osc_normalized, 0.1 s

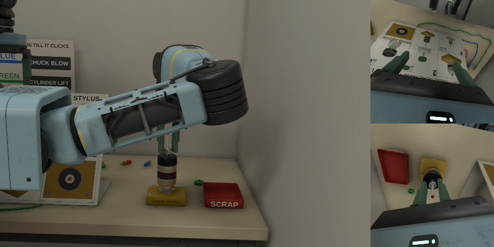R 384 -474 1043, 0 -1 -100, -39 92 -1, 26. L 360 -65 1196, 0 0 -100, 0 100 0, 110. Base. Camera -581 -514 1289, 98 0 -18, 0 -100 4

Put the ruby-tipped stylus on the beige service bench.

[0.000, 0.000, 0.000, -0.002, 0.002, -0.345, 0.53, 0.000, 0.000, 0.000, 0.000, 0.000, 0.000, -1.00, 0.000, 0.000, 0.000]
